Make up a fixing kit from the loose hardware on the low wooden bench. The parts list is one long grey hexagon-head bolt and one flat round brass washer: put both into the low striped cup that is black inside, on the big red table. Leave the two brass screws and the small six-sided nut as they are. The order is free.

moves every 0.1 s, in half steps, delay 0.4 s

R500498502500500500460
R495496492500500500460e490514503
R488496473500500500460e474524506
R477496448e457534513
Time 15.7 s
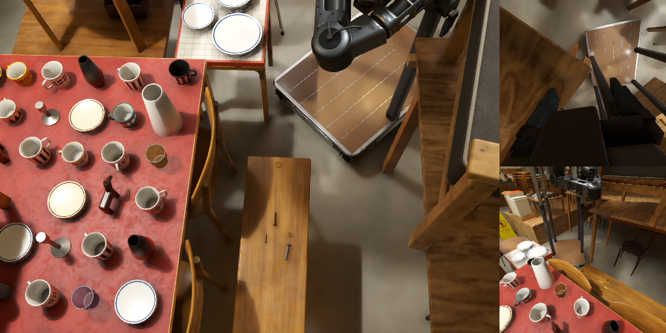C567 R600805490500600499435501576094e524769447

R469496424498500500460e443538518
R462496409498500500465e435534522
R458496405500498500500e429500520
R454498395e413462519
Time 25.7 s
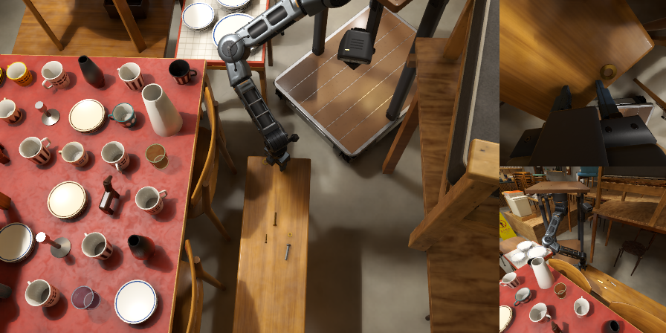C567 R483962446499600501426499567046e449866519

R475482508
R488490503
hold
hold
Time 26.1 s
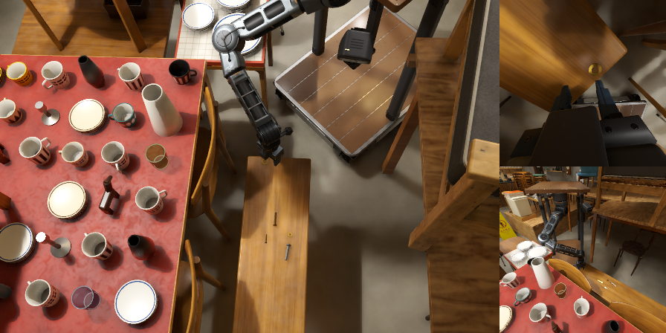C567 R476951448500600500426500567046e445859524

hold
R502498502
R500500502
R492512505
R483526509
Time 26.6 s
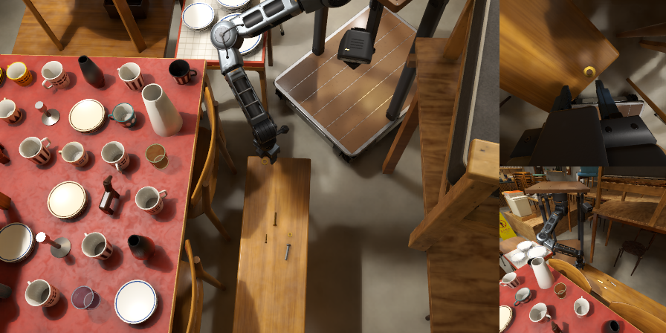C567 R474950448500600500426500567046e444857526

R483542509
R488552507
R492542505
R498526502
R500514500
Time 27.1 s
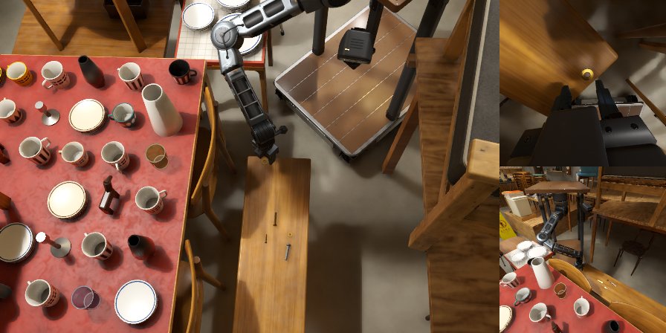C567 R472953449500600500426500567046e444858527

R500508500
hold
R502498500
hold
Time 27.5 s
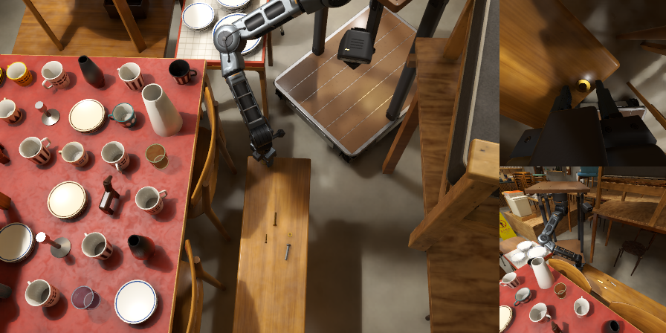C567 R470962450500600500426500567046e446863527

hold
R500500500
R500502500
R500504502
hold
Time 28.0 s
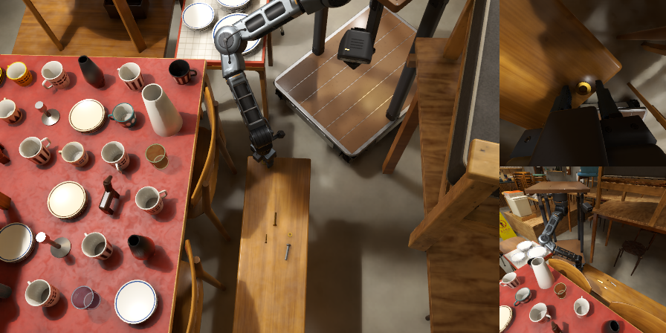C567 R470964450500600500426500567046e446863527

hold
R500502500500500500460
R500502500498500500460
R500502502498500498460
hold
R502502500500500500460
R506504496498498498466
